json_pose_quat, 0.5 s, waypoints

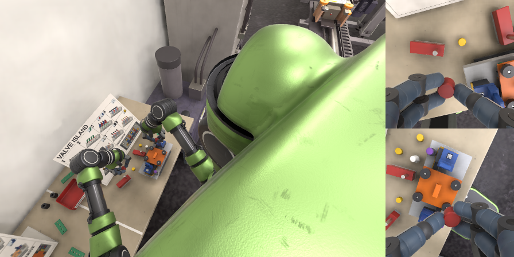R 434 -260 249, 0 0 -100, -74 -67 0, 8, tips 0 -13 145, 12 13 146, -12 11 146. L 493 -75 177, 0 0 -100, -9 -100 0, 8, tips 0 12 145, 12 -15 146, -12 -12 146. Base. Head -55 59. Camera 74 -56 974, 30 -42 -86, -82 -58 0
{"right": {"position": [0.434, -0.260, 0.249], "rotation": [0.001, -0.914, 0.406, 0.000], "gripper": 0.008, "thumb": [0.000, -0.013, 0.145], "index": [0.012, 0.013, 0.146], "middle": [-0.012, 0.011, 0.146]}, "left": {"position": [0.493, -0.075, 0.177], "rotation": [0.001, -0.999, 0.047, 0.002], "gripper": 0.008, "thumb": [0.000, 0.012, 0.145], "index": [0.012, -0.015, 0.146], "middle": [-0.012, -0.012, 0.146]}, "base": [0.000, 0.000, 0.000], "head": [-0.955, 1.029]}

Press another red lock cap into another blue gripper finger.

{"right": {"position": [0.432, -0.261, 0.249], "rotation": [0.002, -0.913, 0.407, 0.000], "gripper": 0.000, "thumb": [0.000, -0.002, 0.141], "index": [0.012, 0.001, 0.141], "middle": [-0.012, 0.001, 0.142]}, "left": {"position": [0.492, -0.076, 0.178], "gripper": 0.000, "thumb": [0.000, 0.001, 0.140], "index": [0.012, -0.004, 0.142], "middle": [-0.012, -0.002, 0.142]}}
